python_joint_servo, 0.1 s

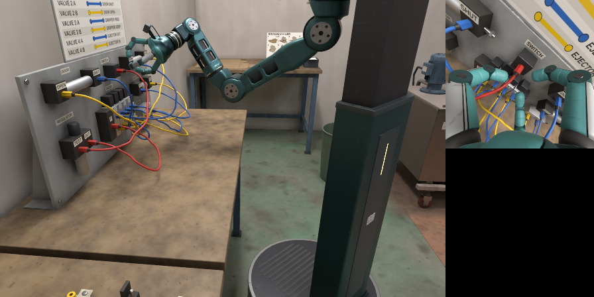R joints -29 50 96 63 -98 72, 534 437 1119, 49 76 -43, 85 -52 6, 45, tips 0 -31 136, 27 15 137, -27 15 137. Torso joints 586. Base. Camera -510 860 1290, 71 -56 -42, -62 -78 -2
arm.servo_j([-0.512, 0.866, 1.677, 1.096, -1.704, 1.257])
arm.gripper.move(0.045)
arm.move_thumb(0.000, -0.031, 0.136)
arm.move_index(0.027, 0.015, 0.137)
arm.move_middle(-0.027, 0.015, 0.137)
torso.move(0.586)
base.move(0.000, 0.000, 0.000)

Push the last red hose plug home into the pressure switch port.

arm.servo_j([-0.488, 0.862, 1.768, 1.129, -1.754, 1.331])
arm.move_index(0.026, 0.015, 0.137)
